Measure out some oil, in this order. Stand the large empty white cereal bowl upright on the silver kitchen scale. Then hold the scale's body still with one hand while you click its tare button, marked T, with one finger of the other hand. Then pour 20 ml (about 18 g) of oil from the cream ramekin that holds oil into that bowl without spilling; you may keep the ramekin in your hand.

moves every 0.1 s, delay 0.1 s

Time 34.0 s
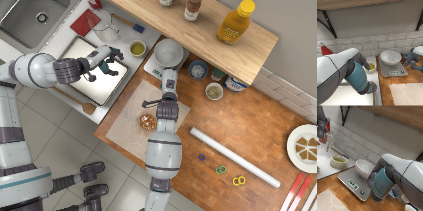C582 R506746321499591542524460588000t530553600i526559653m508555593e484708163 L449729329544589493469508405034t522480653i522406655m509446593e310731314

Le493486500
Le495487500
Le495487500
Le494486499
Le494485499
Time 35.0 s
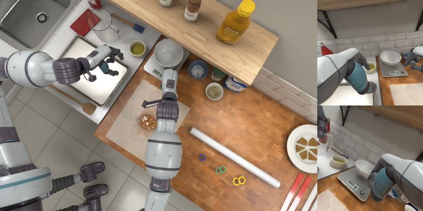C582 R506745321499591542524460588000t530553600i526559653m508555593e484707163 L449729329544589493469508405034t522480653i522406655m509446593e305715313

Le497487498
Le495483498
Le496485498
Le496485498
hold
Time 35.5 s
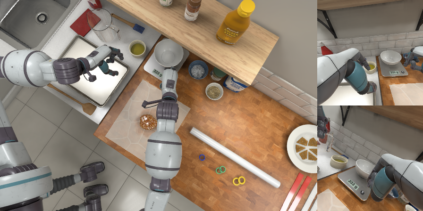C582 R506746321499591542524460588000t530553600i526559653m508555593e484707163 L449729329544589493469508405034t522480653i522406655m509446593e303708313

hold
hold
hold
L501501500500499500500
L502503501500498499500
L504507501499496498500e503505502
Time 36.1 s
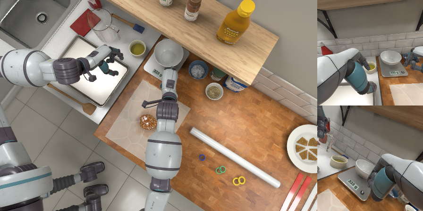C582 R506746321499591542524460588000t530553600i526559653m508555593e484707163 L449729329544589493469508405034t522480653i522406655m509446593e302706312

L506510502498494497500e508510504
Re500503500 L508512503498492497500e510511505
L509514503498491497500e512510506
L510515502498491496500e513512506
Re500500500 L511513503498491496500e513510506
